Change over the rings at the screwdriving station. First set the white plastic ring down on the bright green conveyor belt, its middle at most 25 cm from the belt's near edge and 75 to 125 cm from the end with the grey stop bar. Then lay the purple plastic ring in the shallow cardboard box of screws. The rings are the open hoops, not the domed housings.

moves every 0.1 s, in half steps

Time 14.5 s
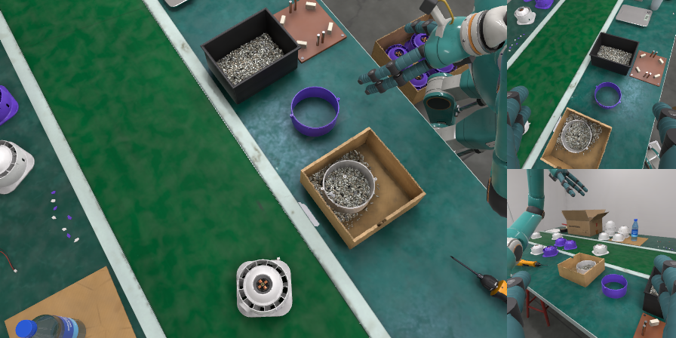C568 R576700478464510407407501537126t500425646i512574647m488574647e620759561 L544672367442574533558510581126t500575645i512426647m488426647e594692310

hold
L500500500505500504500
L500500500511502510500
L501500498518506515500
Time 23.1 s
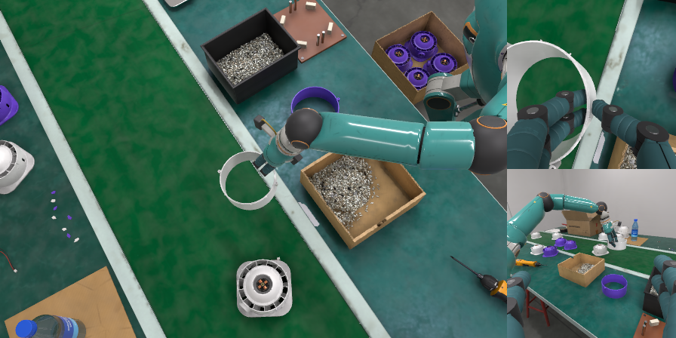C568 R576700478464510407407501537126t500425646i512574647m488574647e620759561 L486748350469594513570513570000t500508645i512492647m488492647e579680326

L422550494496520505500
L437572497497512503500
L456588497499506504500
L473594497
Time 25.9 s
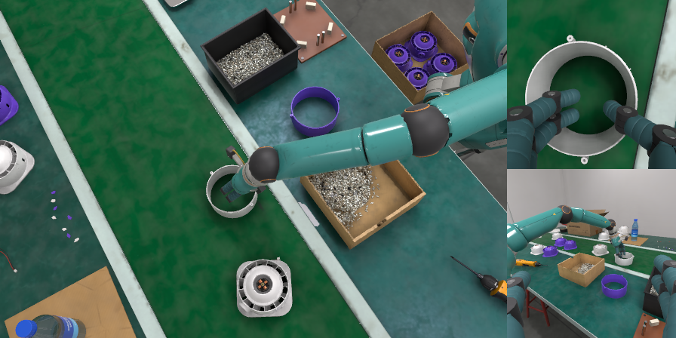C568 R575700478464510407407501537126t500425646i512574647m488574647e620759561 L469773344467593515575517564020t500519643i512482645m488481646e560696342

L493490489i500496501
L491490490m500495501
L490492492
L494494494
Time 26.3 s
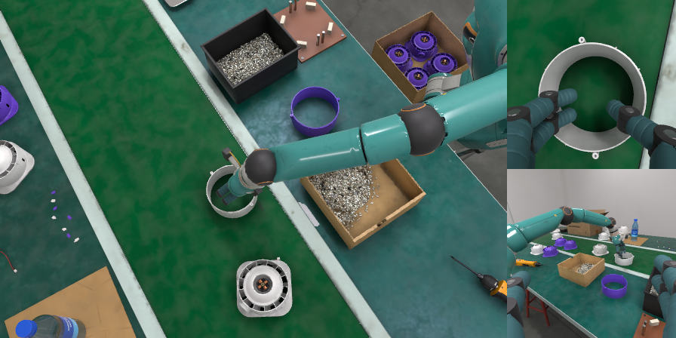C568 R575700478464510407407501537126t500425646i512574647m488574647e620759561 L467771342467593514575517564031t500525646i512477647m488477646e558698343

L497496497
hold
L500500500
hold
L501498498502498501500
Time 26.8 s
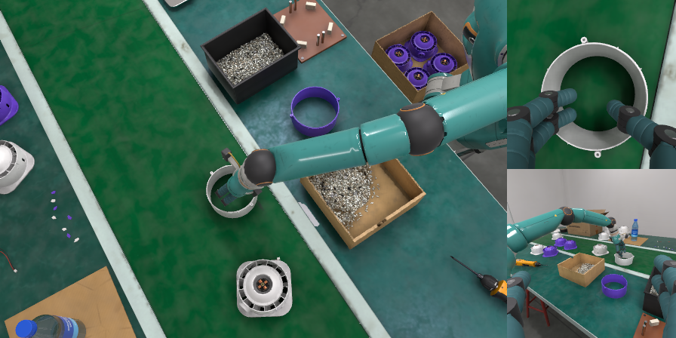C568 R575700478464510407407501537126t500425646i512574647m488574647e620759561 L467771342467593515575517564031t500525646i512477647m488476646e558698343

L501492498505488504500
L501486496510480508500
L501484490513474511500
L501486485515470512500
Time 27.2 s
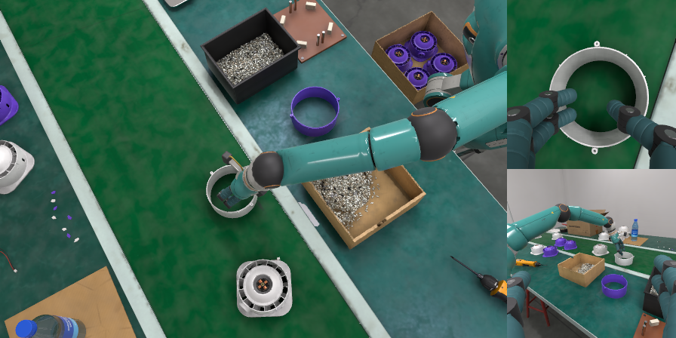C568 R576700478464510407407501537126t500425646i512574647m488574647e620759561 L467768341459590516563515576031t500525646i512477647m488476646e562694339

L500490483515468512500
L499492478515468512500
L498494474515468512500
L499498472515468512500
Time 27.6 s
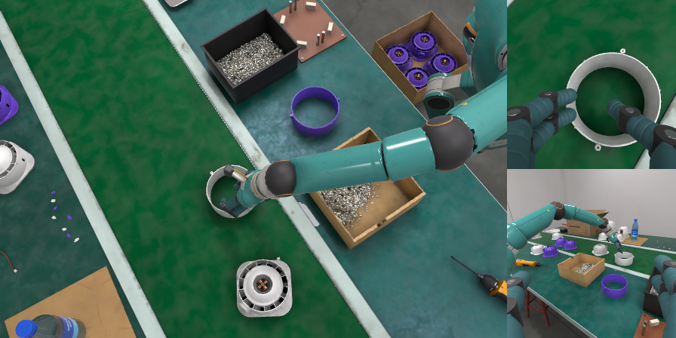C568 R576700478464510407407501537126t500425646i512574647m488574647e620759561 L467766336447584514541510591031t500525646i512477647m488476646e567691333

L498498474515468512500
L498500474516468514500
L497502478516468514500
L496514482513472511500t500495500i500505500m500505500
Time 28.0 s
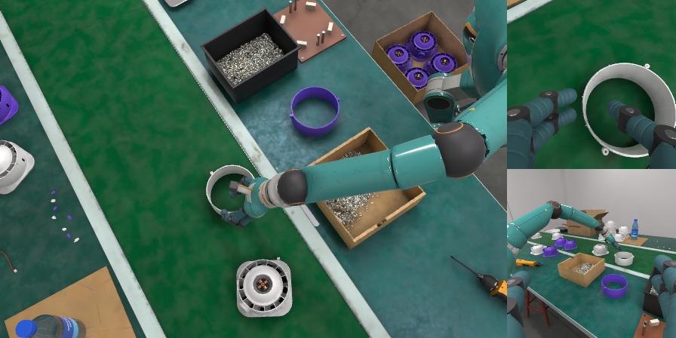C568 R576700478464510407407501537126t500425646i512574647m488574647e620759561 L466766330437577510517502598031t500525646i512477647m488476646e570690329

L489540488506484506500
L486560491t500489500i500510500m500510500
L489556496500500500500t500495500i500505500m500505500
L496538499t500495500i500505500m500505500
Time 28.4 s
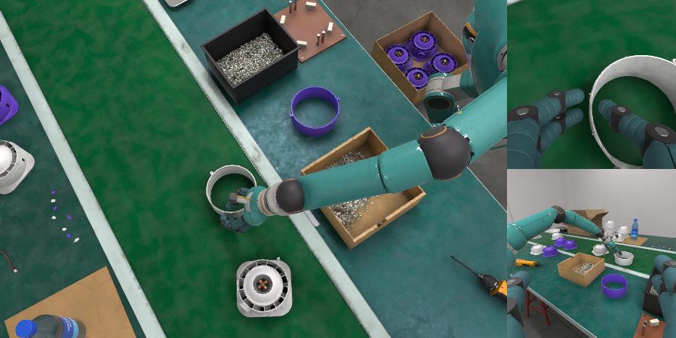C568 R575700478464510407407501537126t500425646i512574647m488574647e620759561 L463777329435576508513500599015t500516646i512484647m488484646e567696330

L499516502t500498499m500501499
Lt500493497i500505498m500505498
L500500500t500499500i500501500m500499500
Lt500496499i500504499m500503500
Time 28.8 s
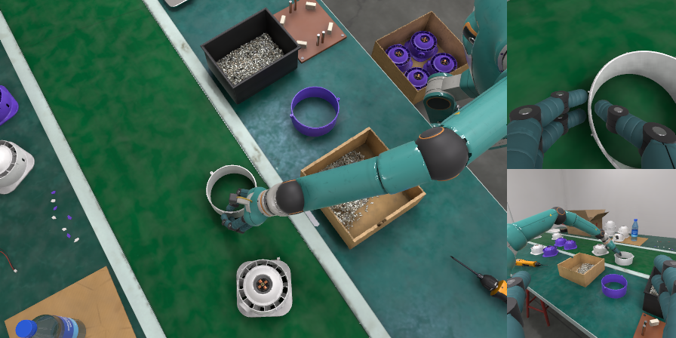C568 R575700478464510407407501537126t500425646i512574647m488574647e620759561 L463778329435575508513500599008t500513645i512488646m488486646e566698331

Lt500499502i500503501m500502502
Lt500497501i500504501m500503501
Lt500497501i500504501m500504501
Lt500495500i500505500m500506500
Lt500495500i500505500m500506500
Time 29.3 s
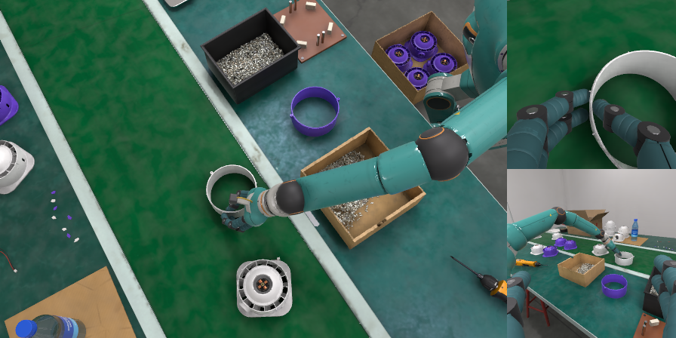C568 R575700478464510407407501537126t500425646i512574647m488574647e620759561 L464778329435575508513500599001t500509646i512491647m488491647e566698331

L497496501t500498499i500503499m500502499
L497482501t500491495i500509496m500507496
L488472504t500484490i500514492m500512493
L471476509t500480489i500515492m500515493
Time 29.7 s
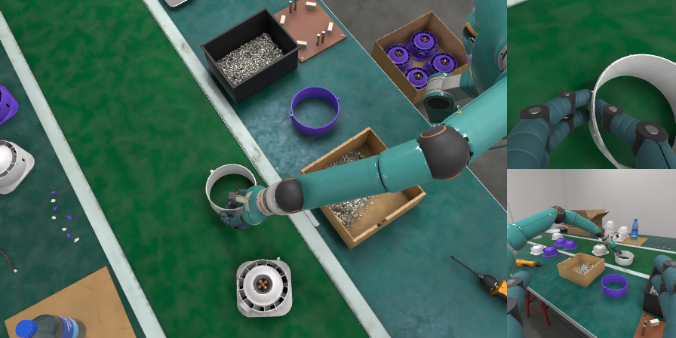C568 R576700478464510407407501537126t500425646i512574647m488574647e620759561 L462775329435575508513500599000t500508645i512494646m488492646e566696331

L456484516t500482490m500515493
L453488520t500482490
L460490518
L478494509
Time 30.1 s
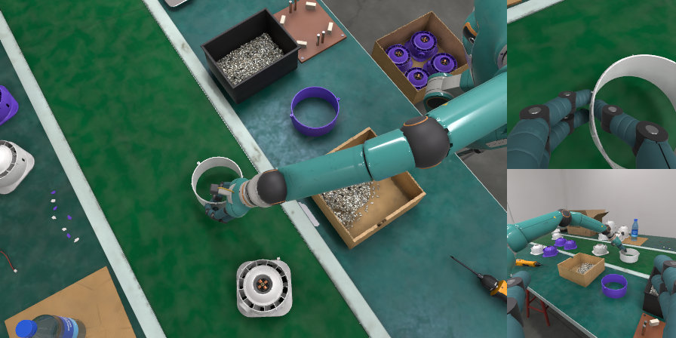C568 R575700478464510407407501537126t500425646i512574647m488574647e620759561 L453772333435576508513500599000t500507645i512494646m488493646e560701339

hold
hold
L500512500
L500524500
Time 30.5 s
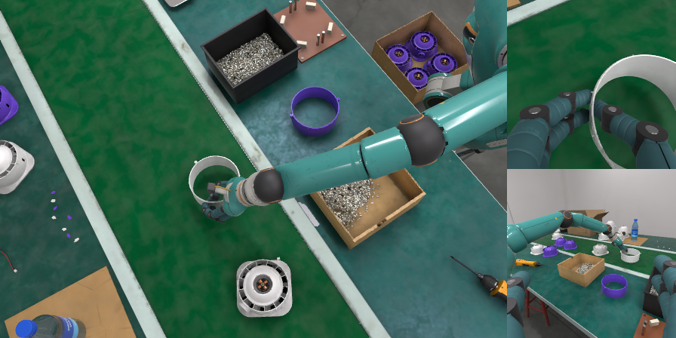C568 R576700478464510407407501537126t500425646i512574647m488574647e620759561 L452773333435576508513500599000t500507645i512494646m488493646e559702340

L500528500
L500526500t500486493i500510495m500511495
L500518500t500495498i500504499m500504499
L500508500t500501500i500499500m500499500
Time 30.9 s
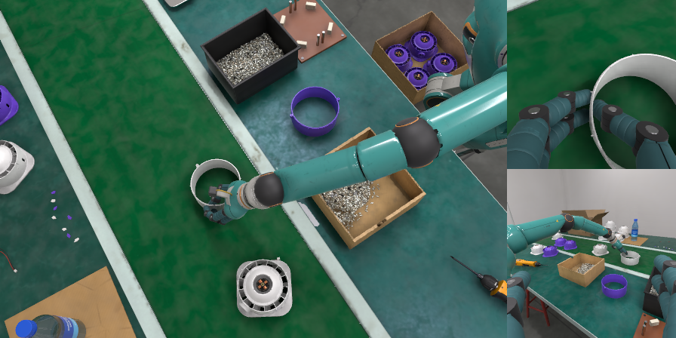C568 R575700478464510407407501537126t500425646i512574647m488574647e620759561 L452778333435576508513500599000t500507645i512494646m488492646e558706340

L500502500t500502500i500498500m500498500
Lt500503500i500497500m500497500
Lt500504500i500496500m500496500
Lt500513500i500487500m500488500
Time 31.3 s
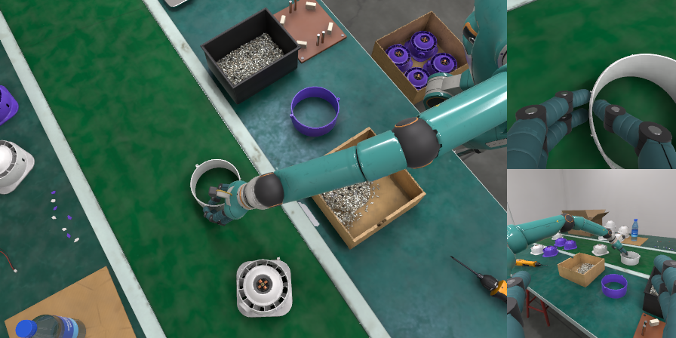C568 R575700478464510407407501537126t500425646i512574647m488574647e620759561 L452778333435575508513500599003t500511645i512491647m488489647e558706340

Lt500514500i500486500m500487500
hold
hold
Li500497500
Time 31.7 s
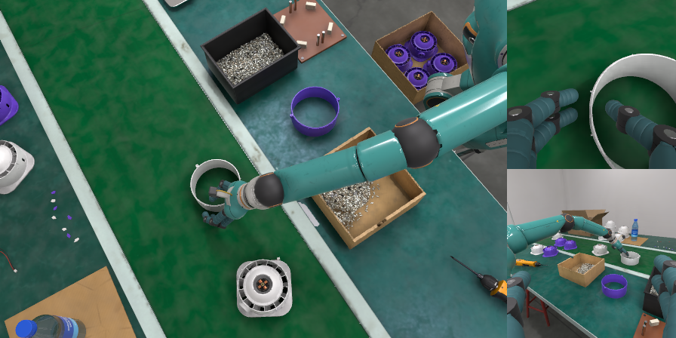C568 R575700478464510407407501537126t500425646i512574647m488574647e620759561 L452778333435575508513500599029t500524645i512478647m488477647e558706340

L503486499
L507464498
L515436501
L522416503
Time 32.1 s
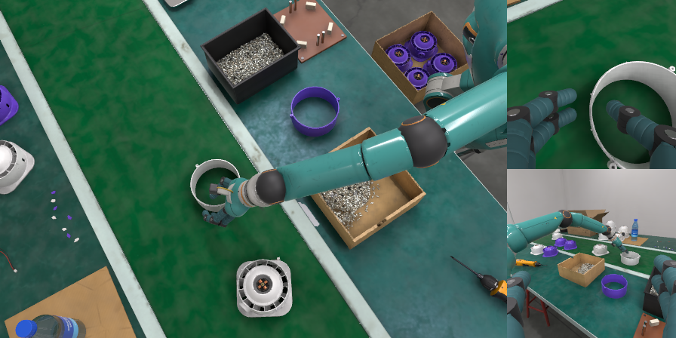C568 R575700478464510407407501537126t500425646i512574647m488574647e620759561 L454771333435575508513500599031t500525645i512476647m488476647e561699338

L532412511500504500500
L544424526500514500500
L555444543502522501500
L562460560504526501500
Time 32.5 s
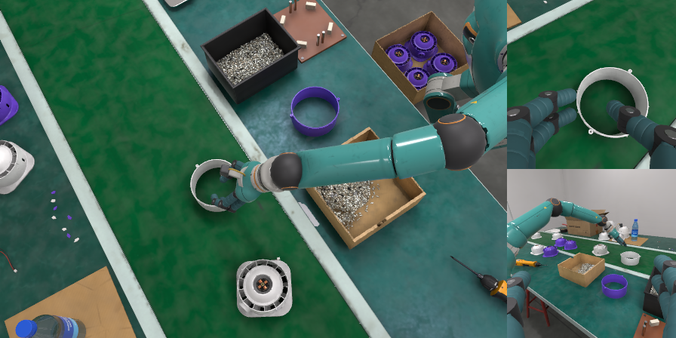C568 R576700478464510407407501537126t500425646i512574647m488574647e620759561 L463754338435575514522500598031t500525645i512476647m488476647e572686330

L565474567501530503500
L569484569501532503500
L571494569504530501500
L573498570504530501500
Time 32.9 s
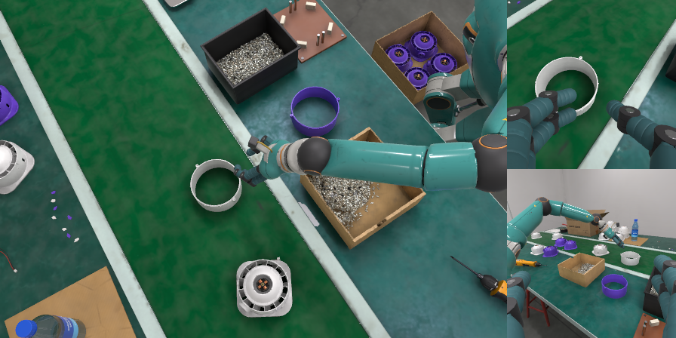C568 R576700478464510407407501537126t500425646i512574647m488574647e620759561 L478751354439573529543499590031t500525645i512476647m488476647e583686319

L570502571501532503500
L564508567501532503500e529598449
L559516561503532503500e519576469
L559522561503532503500e515548482
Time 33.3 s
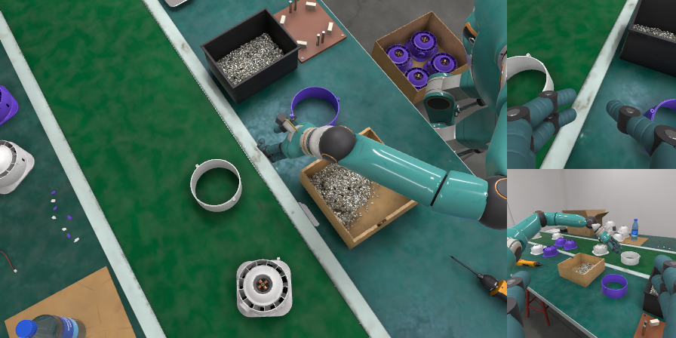C568 R575700478464510407407501537126t500425646i512574647m488574647e620759561 L493753369446572544563500578031t500525645i512476647m488476647e590703308

L560526565501530503500e510534489
L562534564502528501500e510528491
L557534556502524501500
L546530544502516501500
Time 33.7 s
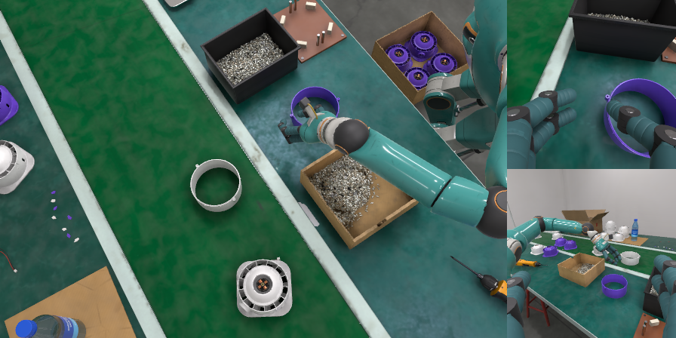C568 R575700478464510407407501537126t500425646i512574647m488574647e620759561 L506759383455570555578500563031t500525645i512476647m488476647e592709306

L530522530502510501500
L514508513
hold
hold
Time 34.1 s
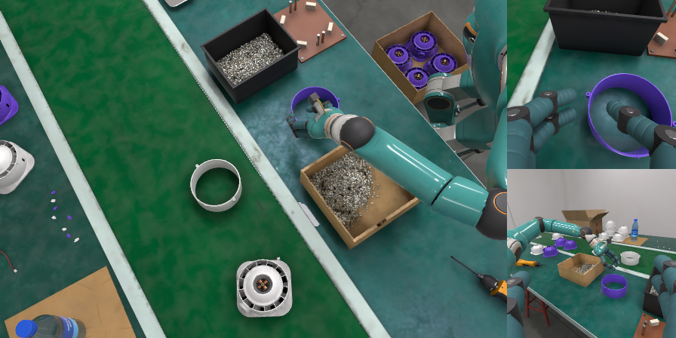C568 R575700478464510407407501537126t500425646i512574647m488574647e620759561 L510762386457569558580500560031t500525645i512476647m488476647e593710306

hold
L493524508500506500500
L487546514500510500500i500501500m500501500e474522508
Re500502500 L487552514500508500500t500496500i500505500m500505500e477560505
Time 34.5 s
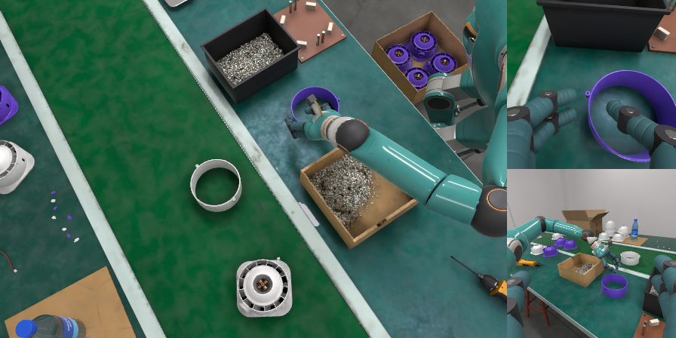C568 R576700478464510407407501537126t500425646i512574647m488574647e620759561 L509767388459570559582500557031t500525645i512476647m488476647e590711307

L491558514500504500500t500495500i500506500m500506500
L493552508t500494500i500504500m500504500
L496540505t500495499i500505499m500505499
L499524504t500497501i500504500m500504500
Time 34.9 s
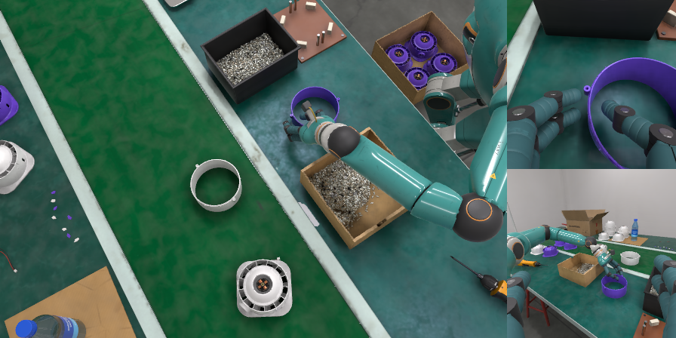C568 R575700478464510407407501537126t500425646i512574647m488574647e620759561 L507778390460570560584500555020t500519645i512481647m488482647e587723308

L500510500t500496501i500505500m500505500
Li500504500m500504500
Lt500496498i500504499m500503499
Lt500490496i500508497m500508497
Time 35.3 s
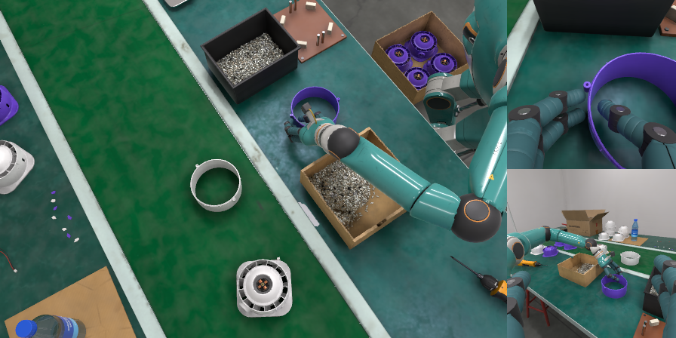C568 R576700478464510407407501537126t500425646i512574647m488574647e620759561 L507779390460570560583500555011t500515646i512486646m488487646e587724308

Lt500484493i500513495m500512495
Lt500483492i500514494m500514494
Lm500510496
Lt500488494i500510496m500511496
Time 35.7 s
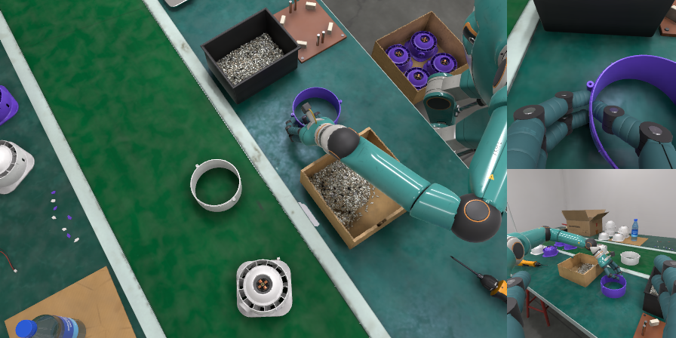C568 R575700478464510407407501537126t500425646i512574647m488574647e620759561 L507779390460570560583500555000t500507642i512493644m488492644e587724308

hold
L500490500
L500476500t500487494i500510496
L500460500m500511495
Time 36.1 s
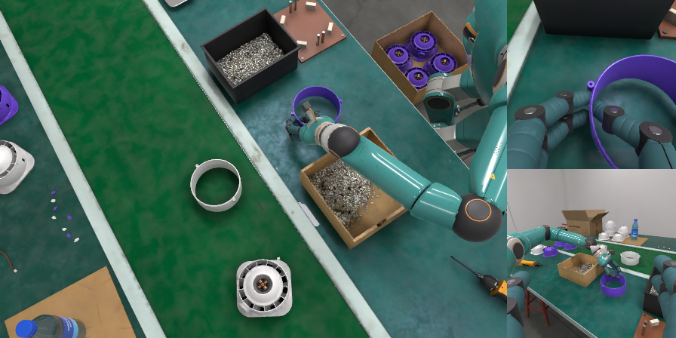C568 R575700478464510407407501537126t500425646i512574647m488574647e620759561 L507776390460570560583500555000t500507643i512493644m488493645e587722308

L501444498
L501430498
L498420499
L498426499
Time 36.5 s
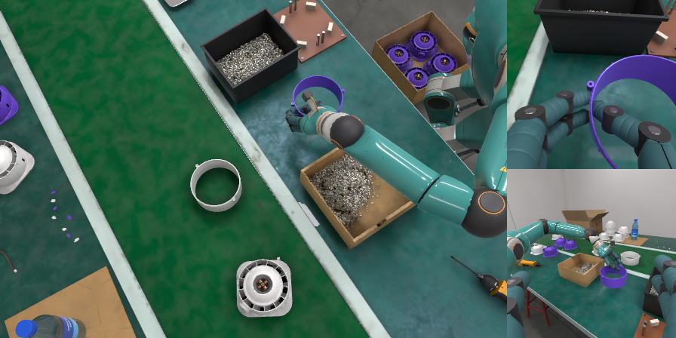C568 R576700478464510407407501537126t500425646i512574647m488574647e620759561 L507762390460570560583500555000t500507643i512493645m488493645e588712308

L498440499
L500462500
L500484500
hold
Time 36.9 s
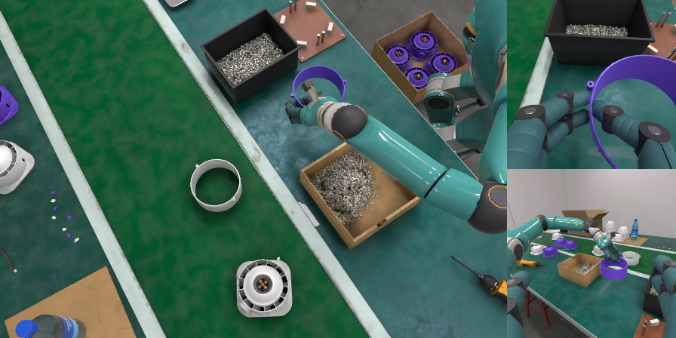C568 R576700478464510407407501537126t500425646i512574647m488574647e620759561 L507753390460570560583500555000t500507643i512493645m488493645e588707308

hold
L503500497
L512496485500496500500
L519494469500492500500
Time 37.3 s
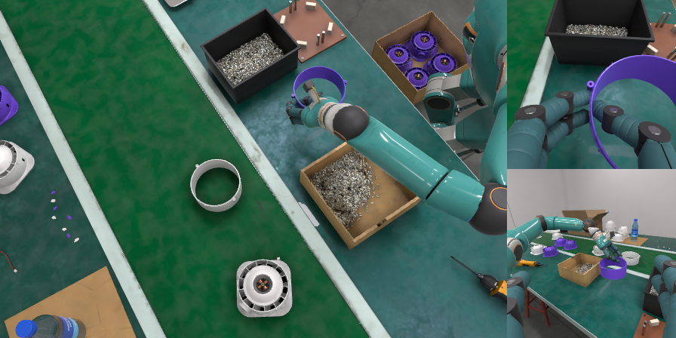C568 R575700478464510407407501537126t500425646i512574647m488574647e620759561 L508753389460570559583500556000t500507643i512493645m488493645e590709307

L525492458500490500500
L534492440500486500500
L543496424500482500500
L549498413500480500500
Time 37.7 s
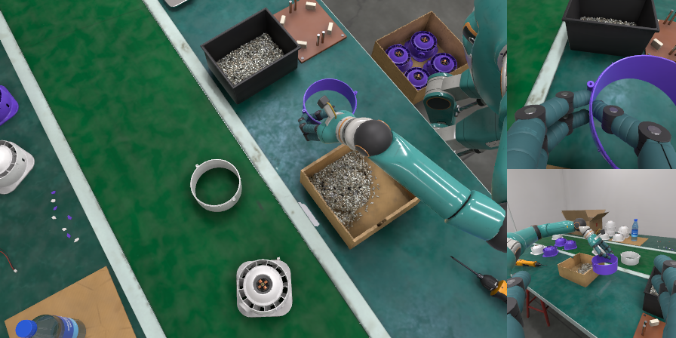C568 R575700478464510407407501537126t500425646i512574647m488574647e620759561 L515751376453569555576500565000t500507643i512493645m488493645e603724302

L550498412500480500500
L549502413501480498500
L552506412499478497500
L553506415498478499500
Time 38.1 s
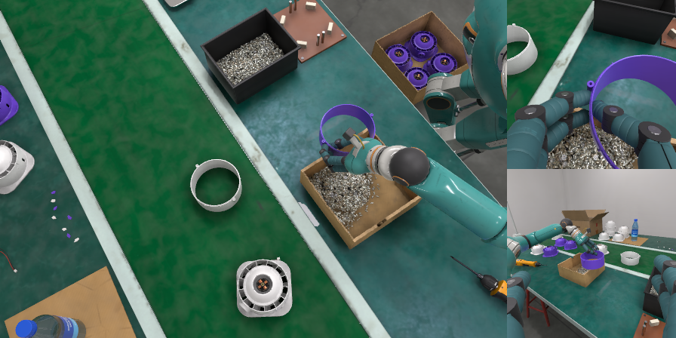C568 R575700478464510407407501537126t500425646i512574647m488574647e620759561 L526751356445569547565500576000t500507643i512493645m488493645e623736300

L552508419500480500500
L543508430501484498500t500486493m500512495e573518509
L534506444501488498500
L519504469
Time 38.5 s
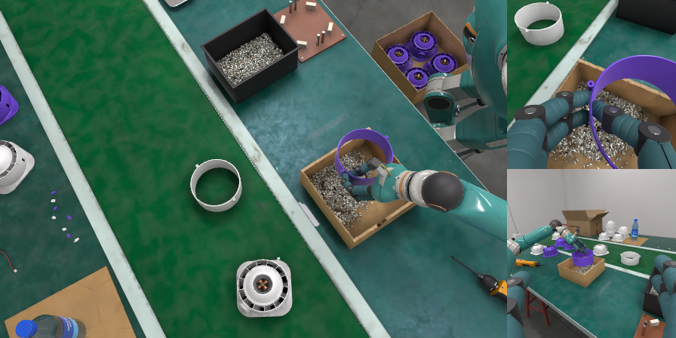C568 R576700478464510407407501537126t500425646i512574647m488574647e620759561 L536753340440569539554500584000t500507643i512493645m488492645e639741303

L506502489500498500500
hold
L499500502
L500504500i500511496m500513494
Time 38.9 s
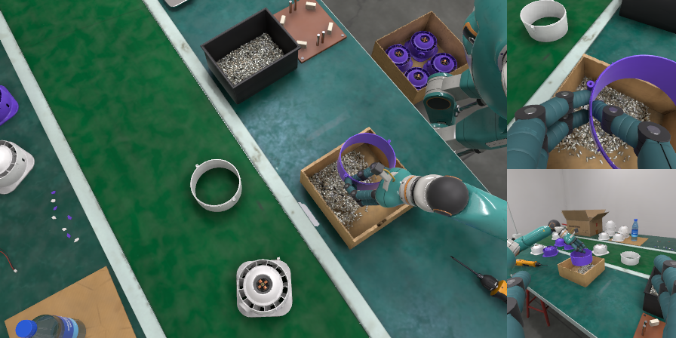C568 R575700478464510407407501537126t500425646i512574647m488574647e620759561 L537753338439569539554500584000t500506643i512493645m488492645e640741303

L499526497
L495554496
L498570495
L500574494
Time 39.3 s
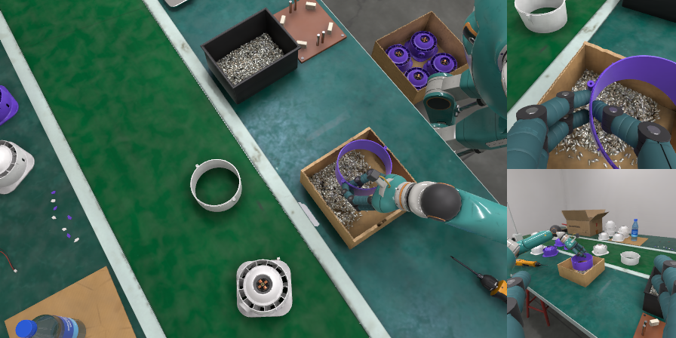C568 R575700478464510407407501537126t500425646i512574647m488574647e620759561 L536763338439569539554500584000t500507643i512493645m488493645e642746305

L499560497
L498544499
L498534499
L499530497t500488494i500509496m500511495
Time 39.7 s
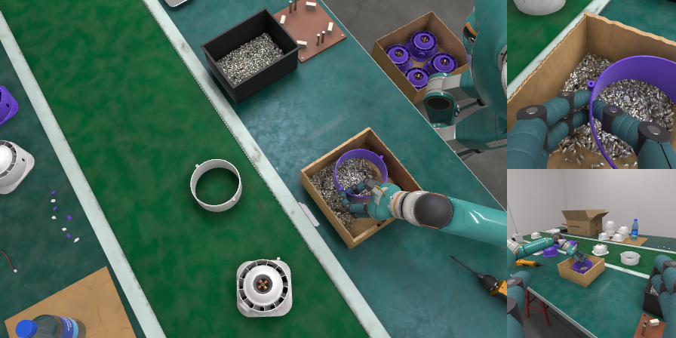C568 R575700478464510407407501537126t500425646i512574647m488574647e620759561 L536774337439569539554500584000t500507643i512493645m488493645e644750307

L498520499t500496498i500503499m500504499
L498510499t500501500i500499500m500499500
L500506500t500502500i500498500m500498500
L500506500t500503500i500497500m500497500
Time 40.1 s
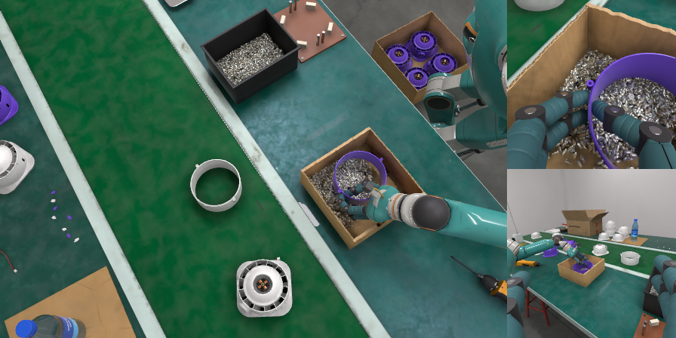C568 R576700478464510407407501537126t500425646i512574647m488574647e620759561 L535776337439569539554500584000t500508643i512492646m488491645e644751307

Lt500504500i500496500m500496500
Lt500512501i500489501m500490501
Lt500512502m500490501
Lt500509502i500492501
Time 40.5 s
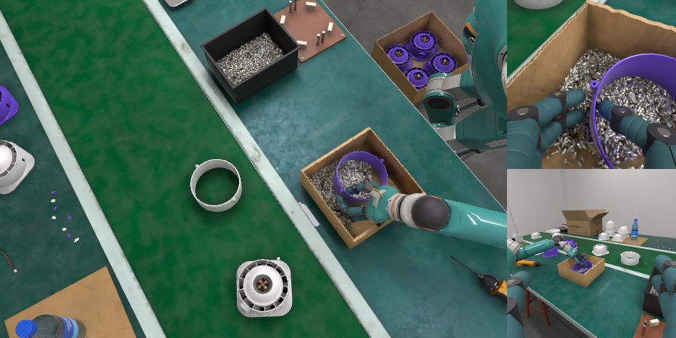C568 R576700478464510407407501537126t500425646i512574647m488574647e620759561 L535777337439569539554500584017t500518644i512483646m488483646e644751307

Li500496500
Lm500498500
hold
L503480497i500499500
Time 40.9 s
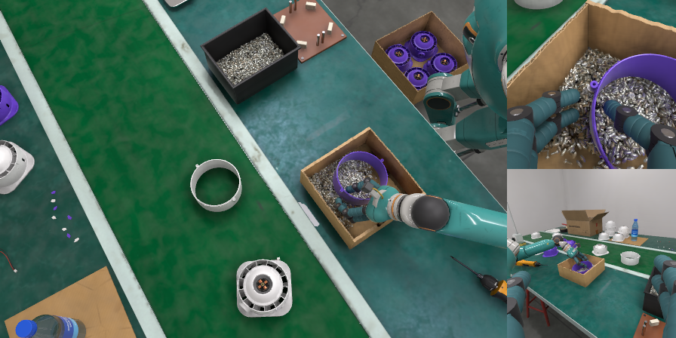C568 R576700478464510407407501537126t500425646i512574647m488574647e620759561 L535777337439569539554500584025t500522645i512480646m488479646e644751307

L509450493t500502500i500498500m500498500
L516424491t500510500i500490500m500490500
L520408492t500518500i500482500m500482500
L525400490t500525500i500475500m500475500
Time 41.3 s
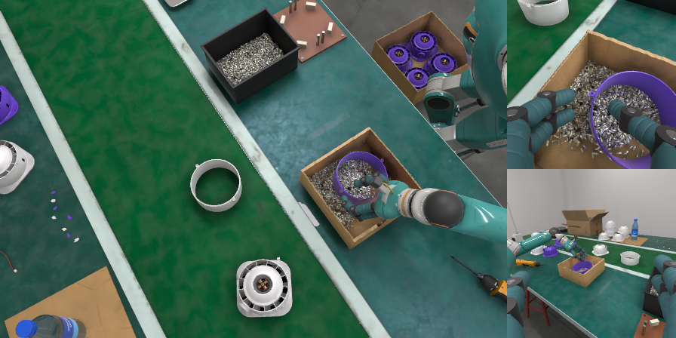C568 R576700478464510407407501537126t500425646i512574647m488574647e620759561 L539762335439570538554500584041t500530646i512472646m488472646e645745305

L525396488t500527500i500472500m500472500
L529398483t500526500i500473500m500474500
L531400479t500529499i500474500m500474500
L528414480t500520500i500479500m500479500
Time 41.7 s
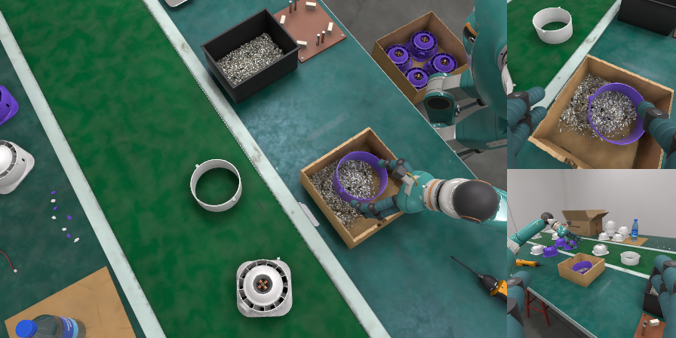C568 R575700478464510407407501537126t500425646i512574647m488574647e620759561 L545739331439570538554500584106t500563646i512439647m488439647e645737302

L523432483i500487499
L513460488t500504500
L505484493m500499500
hold
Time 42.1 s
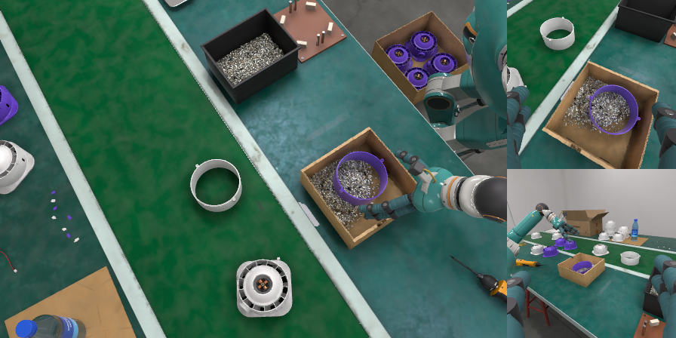C568 R576700478464510407407501537126t500425646i512574647m488574647e620759561 L548729329439570539554500584126t500575646i512426646m488426647e644733301

hold
hold
hold
hold
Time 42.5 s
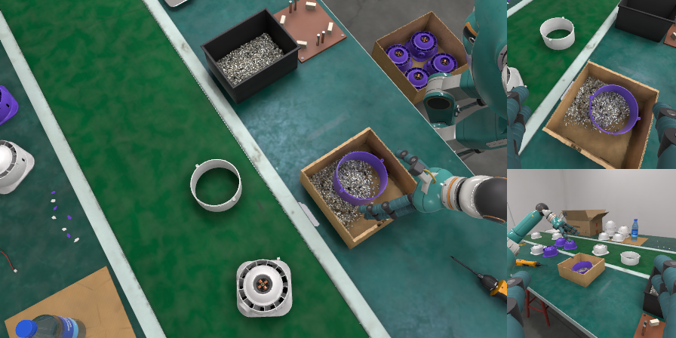C568 R576700478464510407407501537126t500425646i512574647m488574647e620759561 L548729329439569539554500584126t500575646i512426646m488426647e644733302

hold
hold
hold
hold
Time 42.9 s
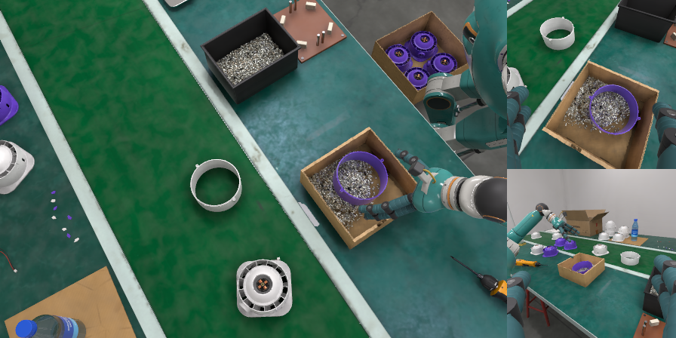C568 R575700478464510407407501537126t500425646i512574647m488574647e620759561 L548729329439569539554500584126t500575646i512426646m488426647e644733302

done
